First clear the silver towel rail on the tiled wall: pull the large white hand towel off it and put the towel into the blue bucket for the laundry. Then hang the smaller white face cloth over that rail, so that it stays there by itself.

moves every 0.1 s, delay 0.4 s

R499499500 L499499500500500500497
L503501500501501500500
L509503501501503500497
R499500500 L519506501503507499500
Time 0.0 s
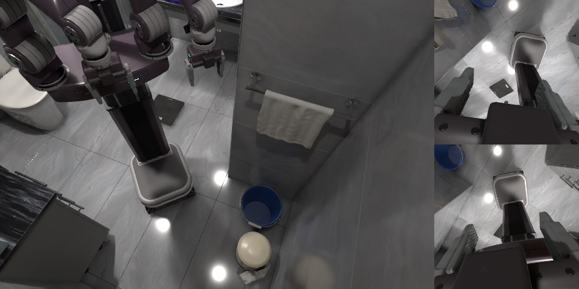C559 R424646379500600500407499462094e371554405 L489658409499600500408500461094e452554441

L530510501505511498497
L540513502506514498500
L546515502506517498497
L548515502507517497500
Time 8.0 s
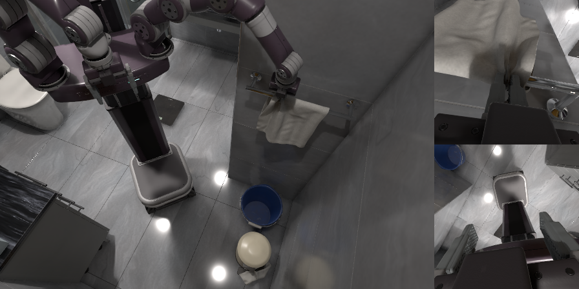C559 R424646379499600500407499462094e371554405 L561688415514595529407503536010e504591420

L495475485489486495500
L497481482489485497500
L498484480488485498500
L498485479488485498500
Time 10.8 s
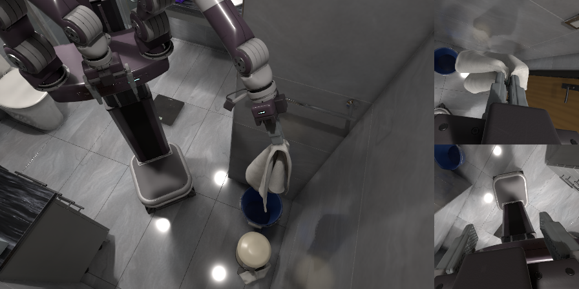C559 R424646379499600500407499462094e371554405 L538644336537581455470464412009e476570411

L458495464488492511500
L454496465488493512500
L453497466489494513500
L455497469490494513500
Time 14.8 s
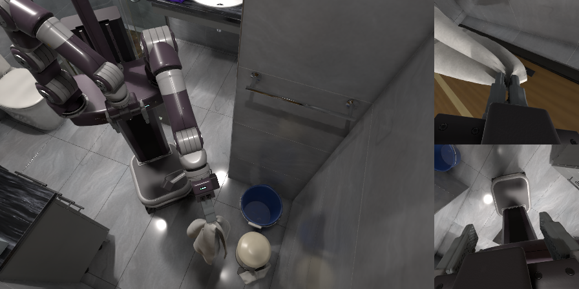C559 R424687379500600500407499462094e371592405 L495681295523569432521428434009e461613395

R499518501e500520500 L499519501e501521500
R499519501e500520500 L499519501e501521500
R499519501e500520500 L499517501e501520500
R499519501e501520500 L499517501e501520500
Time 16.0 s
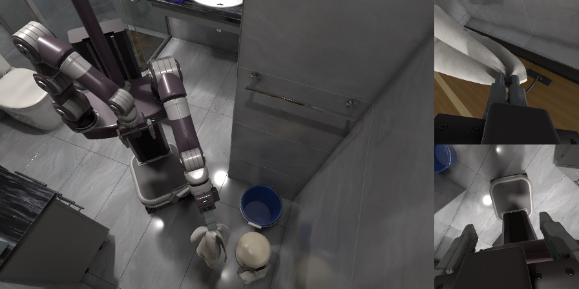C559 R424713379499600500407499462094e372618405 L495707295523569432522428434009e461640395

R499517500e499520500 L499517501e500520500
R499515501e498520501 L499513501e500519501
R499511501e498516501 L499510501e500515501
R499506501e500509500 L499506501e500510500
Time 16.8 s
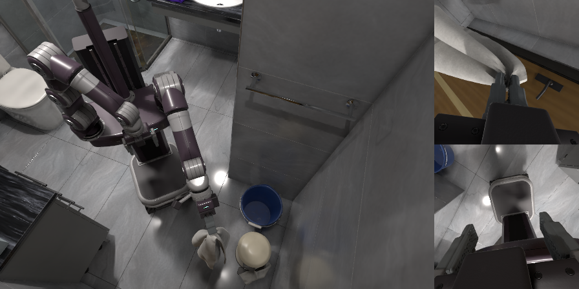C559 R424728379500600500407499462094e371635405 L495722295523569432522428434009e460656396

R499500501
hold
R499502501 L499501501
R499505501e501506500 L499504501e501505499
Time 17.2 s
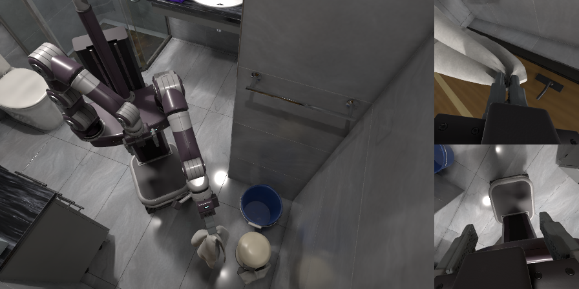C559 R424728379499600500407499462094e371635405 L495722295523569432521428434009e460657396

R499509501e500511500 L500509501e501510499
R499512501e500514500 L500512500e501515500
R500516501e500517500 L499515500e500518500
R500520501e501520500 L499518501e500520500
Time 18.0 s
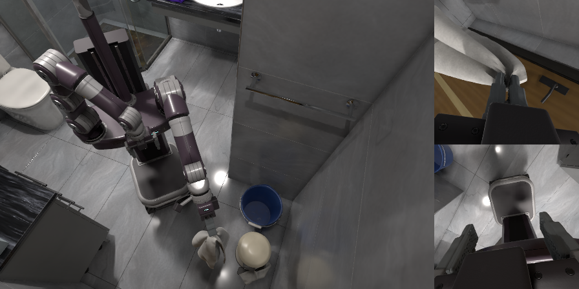C559 R424735379499600500407499462094e371641405 L495729295523569432522428434009e461663395

R499519501e500521500 L499519501e501522500
R499520501e500521500 L499519501e501522500
R499520501e501521500 L500519501e501521500
R500521501e501521499 L500520501e501521499
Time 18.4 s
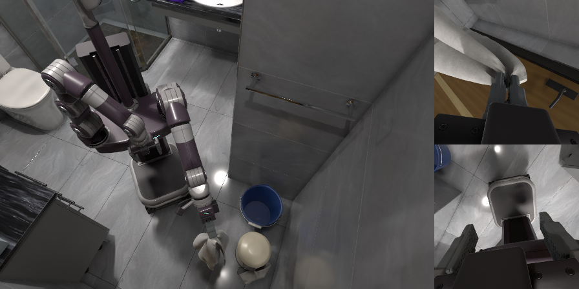C559 R424746379499600500407499462094e372651405 L495740295523569432521428434009e461672395

R500519501e500521500 L499519501e500521499
R499520501e500521500 L499520501e500522500
R499520500e500521500 L499519501e500521500
R499521500e501521499 L499520501e501521499
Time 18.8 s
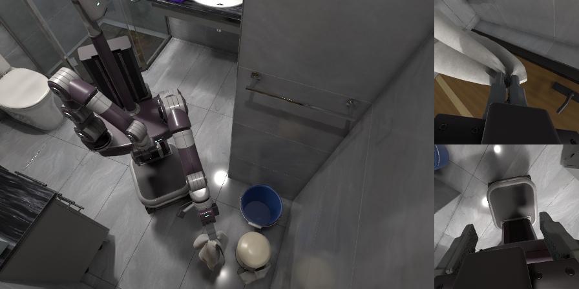C559 R424755379499600500407499462094e371660405 L495749295523569432521428434009e461682395

R499520501e500520500 L499519500e501521499
R499519501e500520500 L500518500e501521500
R500520501e501520500 L500520501e501521500
R500520501e501521499 L499520501e501521500
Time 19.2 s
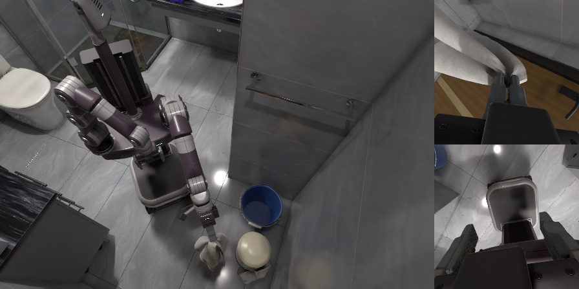C559 R424764379499600500407499462094e371669405 L495758295523569432521428434009e461691395

R499519501e500521500 L499518501e500521500
R499520500e500521500 L499519501e500521500
R499520501e500521500 L499518501e501521500
R500520501e500521500 L500519500e501521499
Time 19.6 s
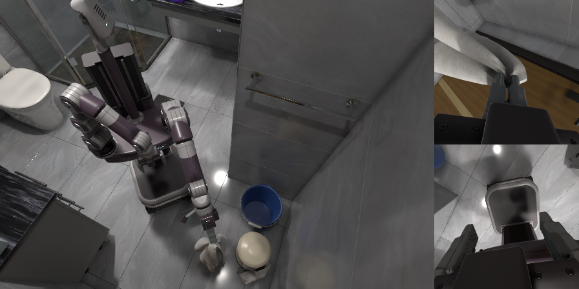C559 R424773379499600500407499462094e372678405 L495767295523569432522428434009e461700395

R499520501e500521500 L500520501e501521499
R499520500e500521500 L499521501e500522500
R500520500e500521500 L499519501e500521500
R500521501e501521500 L499520501e500521499
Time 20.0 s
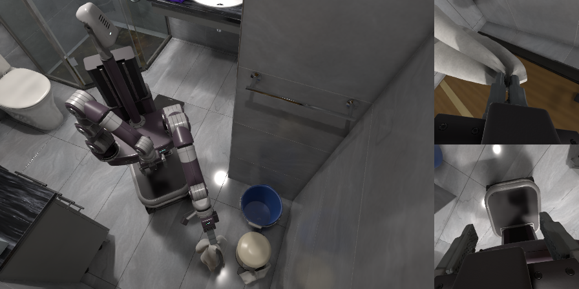C559 R424782379500600500407499462094e371687405 L495776295523569432521428434009e461709395

R499521501e501521500 L500520501e501522499
R499520501e500521500 L500519500e501522500
R499520501e500521500 L499520501e500522499
R500519500e500521500 L499519501e500521500
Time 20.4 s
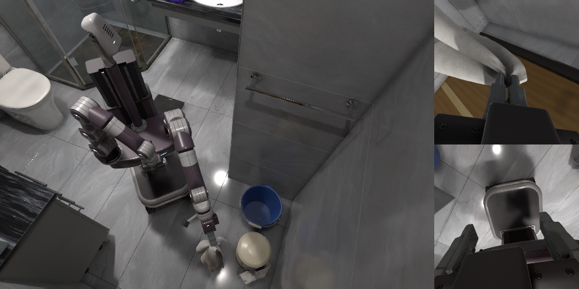C559 R424791379500600500407499462094e371696405 L495785295523569432521428434009e461718395

R500520500e500521500 L499518500e500521500
R499519501e499521500 L500518500e500521500
R499516501e498520501 L499516501e500520501
R499512501e498517501 L499512501e500516501
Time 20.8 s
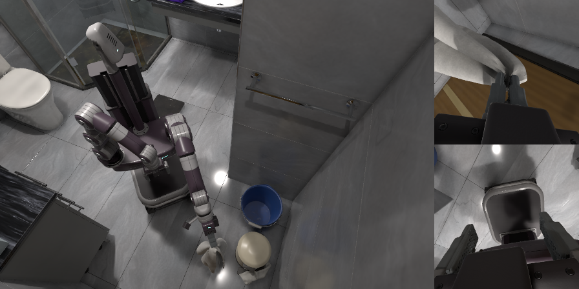C559 R424800379499600500407499462094e371705405 L495795295523569432522428434009e461727395

R499508501e499511500 L499507501e500511500
R500504500e501506500 L500503501
R500502500 L500500500
hold
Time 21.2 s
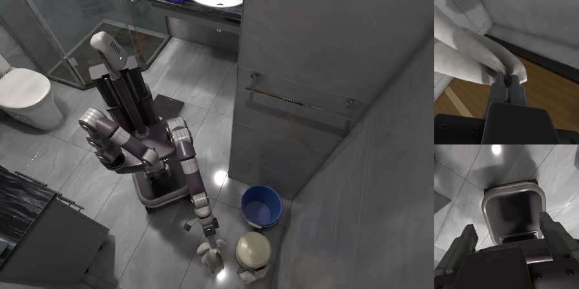C559 R424808379500600500407499462094e371714405 L494802295523569432522428434009e461736395

hold
hold
hold
R499501501 L499500501
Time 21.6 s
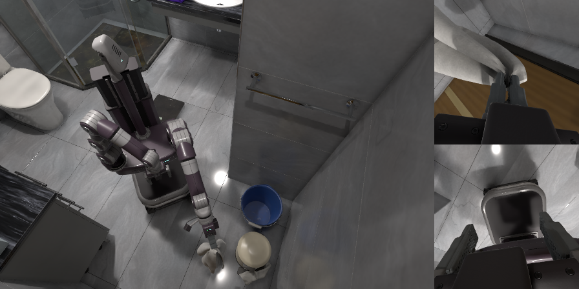C559 R424810379499600500407499462094e371718405 L495804295523569432522428434009e460739396

R499504501e500504500 L499503501e501504499
R500508501e500509500 L500507501e501509499
R500511500e500513500 L500511500e501513500
R500515500e500516500 L500515500e500516500
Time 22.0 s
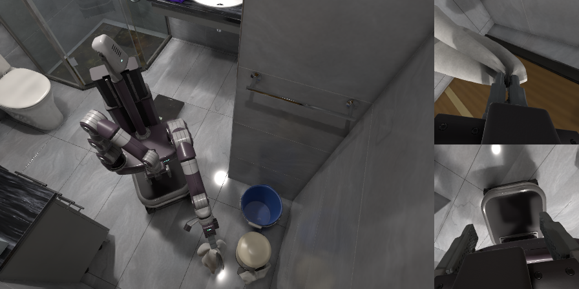C559 R424810379499600500407499462094e371717405 L495804295523569432522428434009e460739396

R499518500e500519500 L499518501e500520500
R499521501e501521500 L499521501e500522500
R499525501e502522499 L499523501e501522499
R500527501e503522498 L500526500e501523498
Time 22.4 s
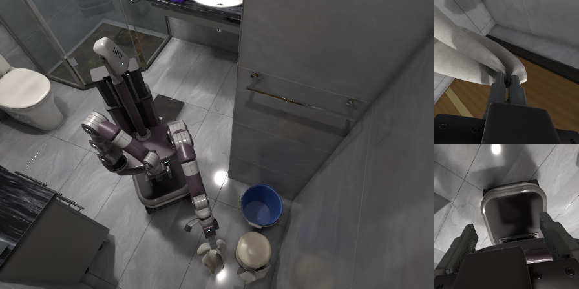C559 R424814379499600500407499462094e371721405 L495808295523569432522428434009e461742396

R500523500e502521499 L500523500e501522499
R499519500e500520500 L499520501e500521500
R499519501e499520500 L499518501e500520500
R500520501e500521500 L500519501e501520500
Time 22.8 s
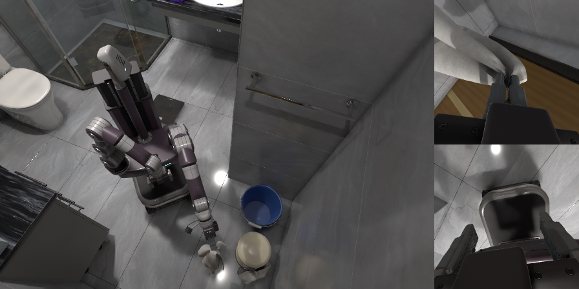C559 R424825379499600500407499462094e371730405 L495818295523569432521428434009e461752395

R500520500e501521500 L500520501e501521500
R499519500e500520500 L499519500e500521500
R499519501e500520500 L499517500e500520500
R500520501e501521500 L500519501e501521500
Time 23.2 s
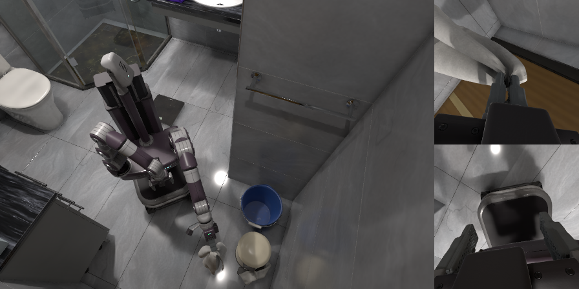C559 R424834379499600500407499462094e372739405 L495828295523569432521428434009e461761395

R500520500e500521500 L500519501e501521500
R499521500e500521500 L499520500e500521499
R499520501e500521500 L499520500e500521499
R500519501e500521500 L500519500e500521500
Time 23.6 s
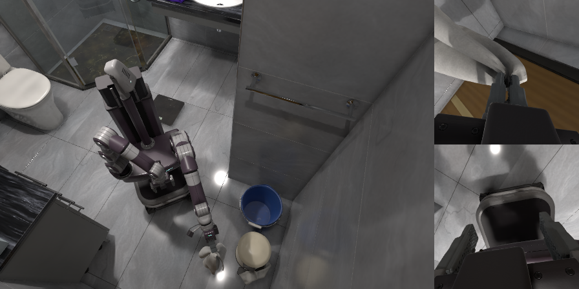C559 R424843379499600500407499462094e371748405 L495837295523569432521428434009e461770395

R500520500e501521500 L500519501e500521500
R500520500e501521500 L500519501e500521500
R500520501e500521500 L500519500e500521500
R500520501e500521500 L499519500e500521500
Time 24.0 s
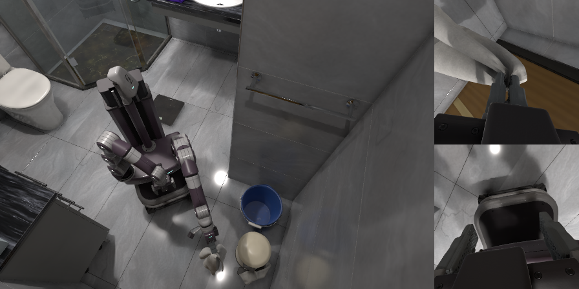C559 R424852379499600500407499462094e372757405 L495846295523569432521428434009e461779395

R499520500e500521500 L499520501e500521500
R499520500e500521500 L500519501e500521500
R500520500e500521500 L500519500e501522500
R500520501e500521500 L500520500e500522500
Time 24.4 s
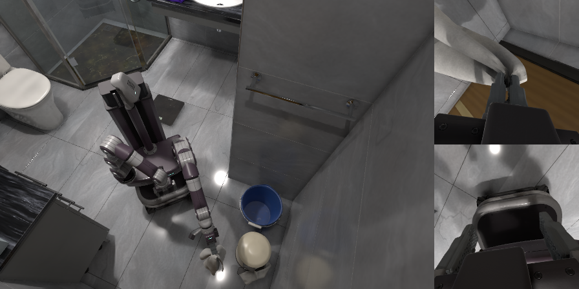C559 R424861379499600500407499462094e372766405 L495855295523569432522428434009e461788395

R499521501e501521500 L499521500e500521499
R499520500e500520500 L499519501e500520500
R500519500e500520500 L500519501e500521500
R500519501e500521500 L500517500e501521500
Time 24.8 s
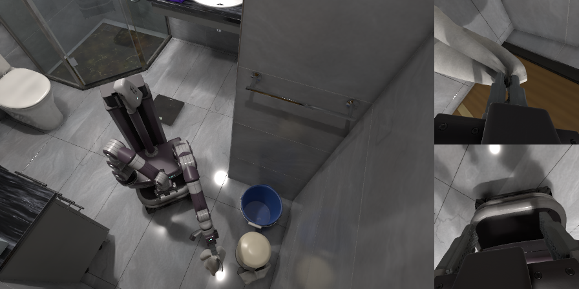C559 R424870379500600500407500462094e372775405 L495864295523569432522428434009e461797395

R500521500e500521500 L500519500e500521500
R500520500e500521500 L499519501e500521500
R499519500e499521500 L500519501e500521500
R499517501e498521501 L500516500e500520500
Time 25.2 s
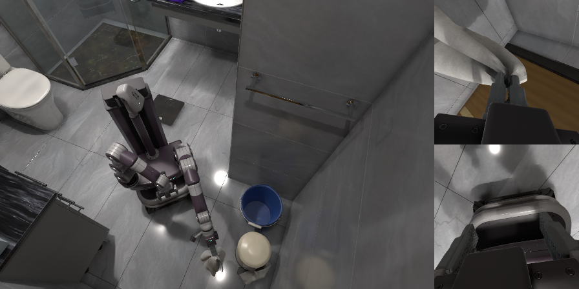C559 R424879379499600500407499462094e372784405 L495874295523569432522428434009e461806395

R500513501e498519501 L500513500e500518501
R500509500e499513500 L499509500e500513501
R500506500e501507500 L499504500e500507500
hold
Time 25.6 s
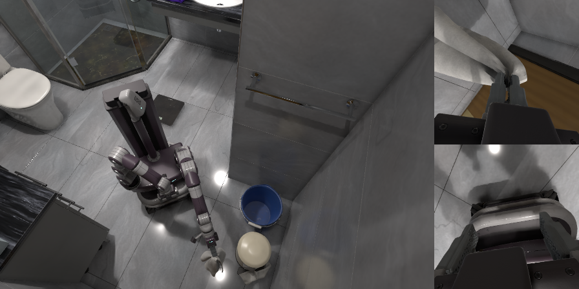C559 R424888379500600500407499462094e371793405 L495882295523569432521428434009e461815395

hold
hold
hold
hold
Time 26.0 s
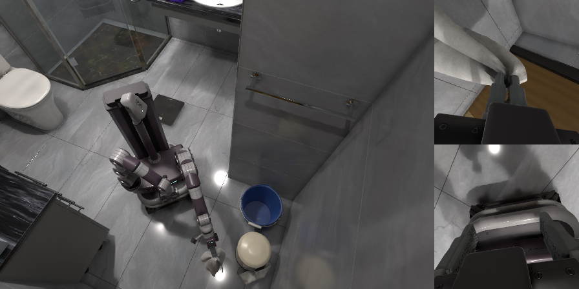C559 R424892379499600500407499462094e371799405 L494886295523569432521428434009e460821396

L489498510503501502500
L478495520505502503500
L473492524506503503500
L481492516
L525492477491497498500
L570494437478492493500
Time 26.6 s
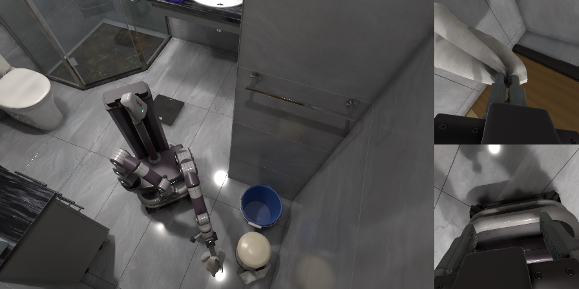C559 R424892379499600500407499462094e371799405 L491885298522571433522430432009e460820397

L576499435475491491500
L560499450477493491500
L552499459480495492500
L550501461482495492500
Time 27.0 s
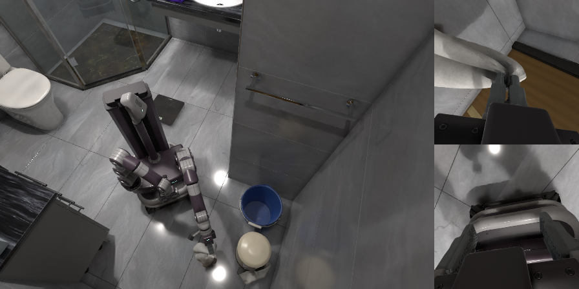C559 R424892379500600500407500462094e371799405 L495882295523568430522426436009e459818399

L534519474
L514544492498498499500
L501570503506499503500
L496591508510500505500
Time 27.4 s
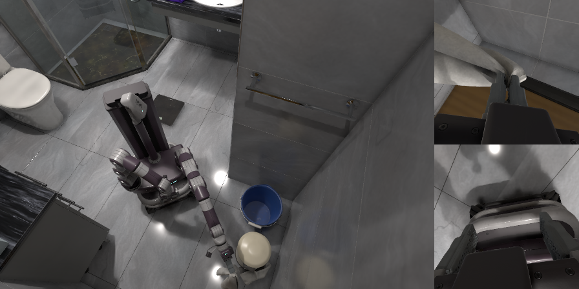C559 R424892379500600500407499462094e371799405 L521883272536542417518409461009e471842383

L494591512510500505500
L493577514509500504500
L494548511506500503500
L497519505
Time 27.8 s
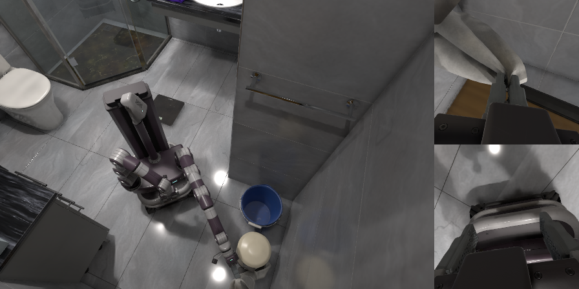C559 R424892379500600500407499462094e371799405 L527906268538544418519410461009e476864377

L499501501501500500500
L500499501
hold
hold
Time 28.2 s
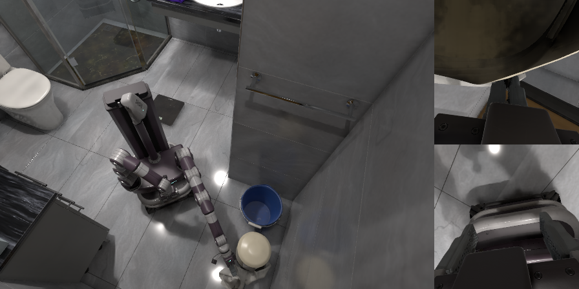C559 R424892379499600500407499462094e371799405 L524934273535554423523416452009e476880376

hold
hold
L501498500
hold
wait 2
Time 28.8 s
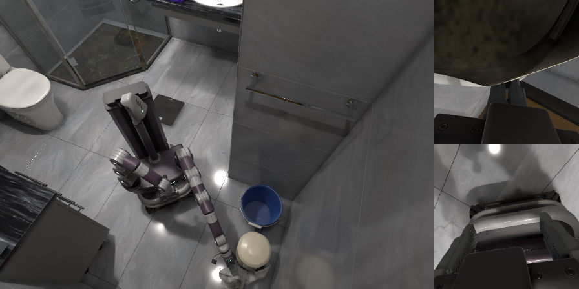C559 R424892379499600500407499462094e371799405 L524934273535554424523416451009e476880376

hold
L498501503501500500500
L497503506502500501500
L495507509503500502500
L492510513505500502500
L490511516505501502500
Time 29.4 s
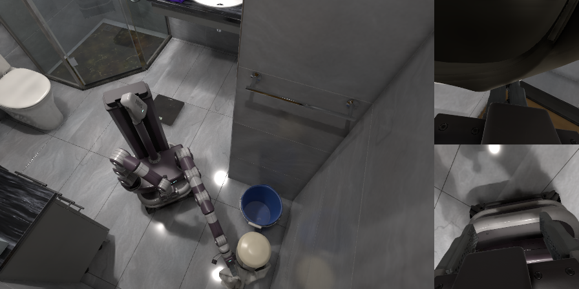C559 R424892379499600500407499462094e371799405 L525934273535554424523416451009e476881376

L488509519506501502500
L486506521506501503500
L485502522507501503500
Re501500500 L484499523507501503500e494477508
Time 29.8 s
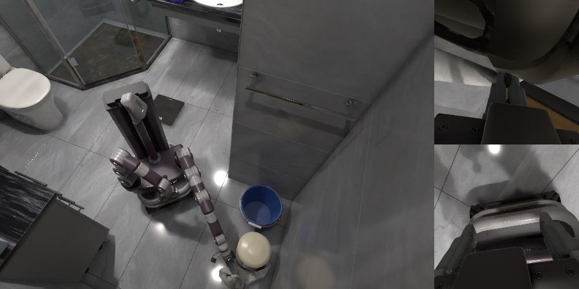C559 R424892379499600500407499462094e371799405 L523938277534558426525418448009e476876377

L483496524507501503500e493477509
L483494524507501504500
L483491522507501503500
Re500499500 L482484518506502503500e494469505
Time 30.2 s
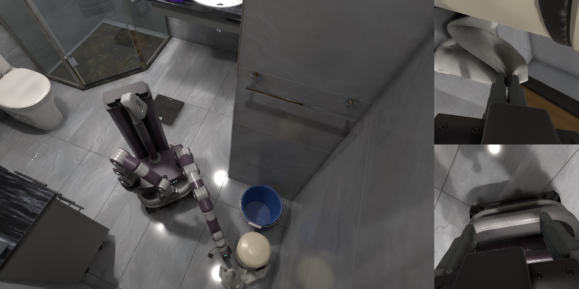C559 R424892379499600500407499462094e371799405 L517941285531565431526424441008e475865378

Re500499501 L481477514506502503500e493466504
L480469510505503502500e491466508
L480463507504503501500e488468510
Re501499499 L479459505503503501500e488468512
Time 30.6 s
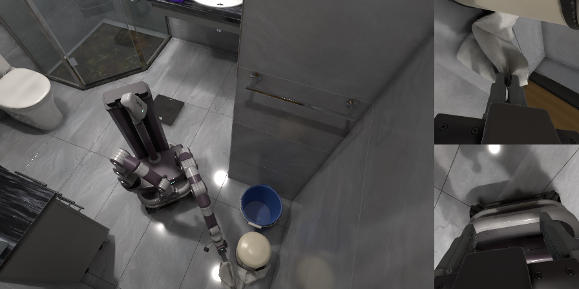C559 R424892379499600500407499462094e371799405 L509938296528572436528430434008e472854382

L479458505503503501500
L479456505503503501500
L480453505502503501500
L480450505500503501500
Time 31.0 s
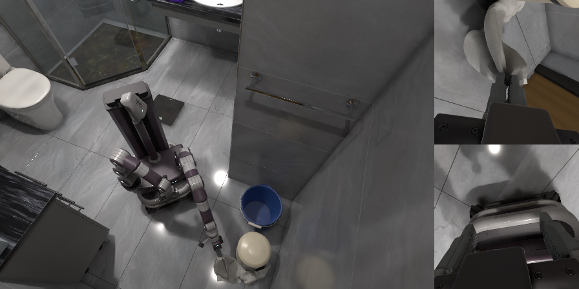C559 R424892379499600500407499462094e371799405 L501926301523576440528436429008e467839385

L481448505499503500500
L482451505499503499500
L485456504499503500500
L489467503500503500500
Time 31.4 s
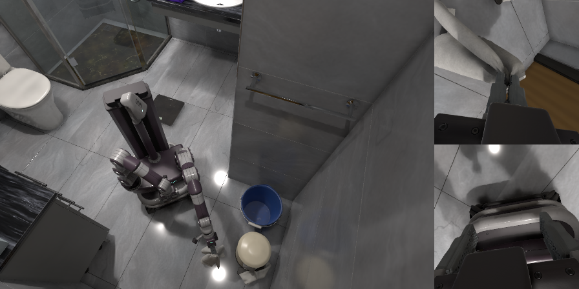C559 R424892379499600500407499462094e371799405 L492908303520578441525438426008e462826392

L492478501
L496489500
hold
hold
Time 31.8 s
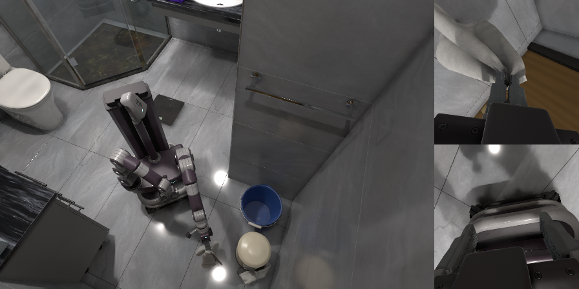C559 R424892379499600500407499462094e371799405 L484888306518577439522436426008e457816401

hold
hold
hold
hold
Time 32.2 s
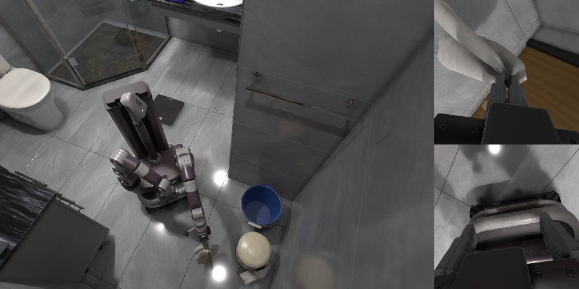C559 R424892379499600500407499462094e371799405 L482883306517577439521437425008e455814403

hold
hold
hold
hold
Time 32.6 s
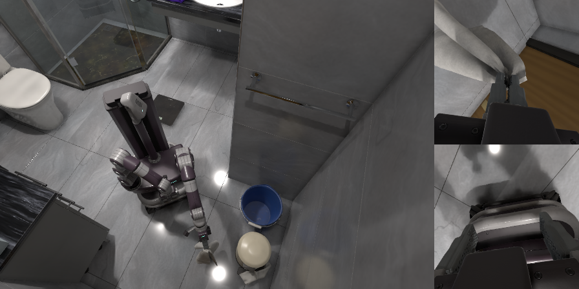C559 R424892379499600500407499462094e371799405 L483883306517577439521437426008e455814403

hold
hold
hold
hold
